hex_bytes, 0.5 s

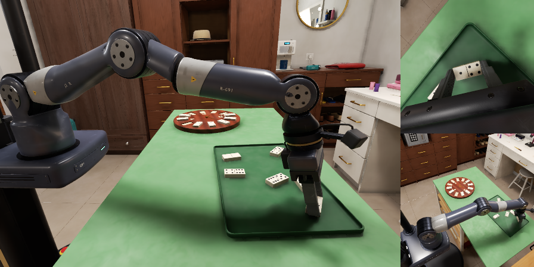R 225 293 364, 23 96 -14, -53 1 -85, 53. Base. Camera 316, -1 35 94, 100 4 0

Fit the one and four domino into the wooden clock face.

7E97BD6AA7FC7F87FF9B9800800800
